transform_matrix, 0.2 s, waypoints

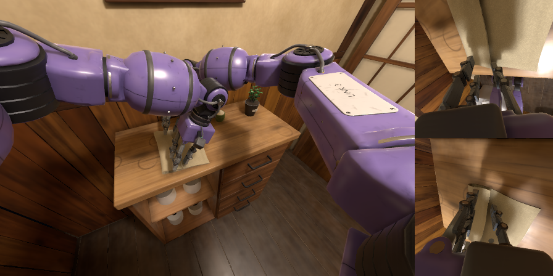R 708 -92 903, 4 45 -89, -6 -89 -45, 36. L 519 -80 902, 4 45 -89, -6 -89 -45, 36. Camera 196 -35 1296, 66 -30 -69, -42 -91 0
right matrix: 0.997 -0.060 0.041 0.708 -0.072 -0.892 0.447 -0.092 0.010 -0.449 -0.893 0.903; gripper: 0.036
left matrix: 0.998 -0.056 0.035 0.519 -0.066 -0.889 0.453 -0.080 0.006 -0.455 -0.891 0.902; gripper: 0.036

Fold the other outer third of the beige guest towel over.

right matrix: 0.997 -0.073 0.032 0.706 -0.079 -0.949 0.306 -0.128 0.007 -0.307 -0.952 0.908
left matrix: 0.997 -0.069 0.025 0.515 -0.074 -0.949 0.307 -0.114 0.003 -0.308 -0.951 0.907
